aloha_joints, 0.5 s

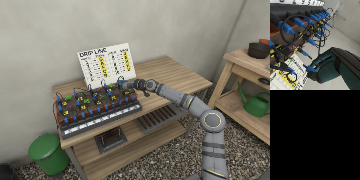R joints 45 55 77 75 -12 15 -124, 711 81 1026, 96 -3 -27, 3 100 -1, 8, tips 13 28 104, 18 48 105, 2 49 105. Torso joints 415. Base. Camera 26 306 1544, 71 -32 -63, -40 -92 0
[0.781, 0.963, 1.348, 1.311, -0.208, 0.268, -2.156, 0.10, 0.013, 0.028, 0.104, 0.018, 0.048, 0.105, 0.002, 0.049, 0.105, 0.415, 0.000, 0.000, 0.000]

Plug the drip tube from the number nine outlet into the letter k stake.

[0.783, 0.982, 1.346, 1.334, -0.215, 0.241, -2.166, 0.00, 0.014, 0.044, 0.099, 0.017, 0.040, 0.102, 0.003, 0.043, 0.103, 0.415, 0.000, 0.000, 0.000]
